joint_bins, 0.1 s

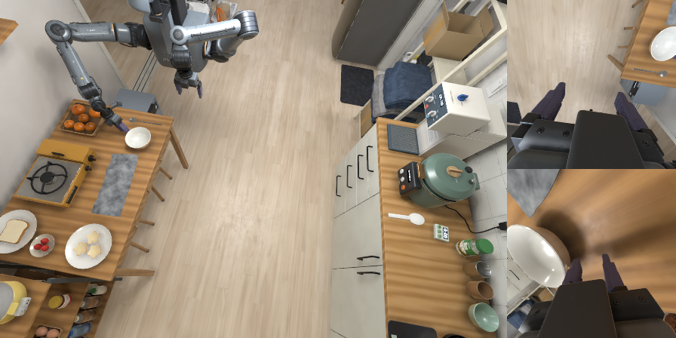R joints -58 125 31 111 -34 14 158, 461 -279 42, 10 36 -93, -24 -90 -37, 40. L joints 156 32 -118 116 -78 53 165, 370 169 386, 0 0 -100, 0 -100 0, 94. Torso joints 511. Base. Camera 1149 558 1342, -41 -1 -91, -17 98 7

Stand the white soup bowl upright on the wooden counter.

136 126 127 130 123 132 128 130 128 128 128 128 128 128 128 255 128 128 128 128
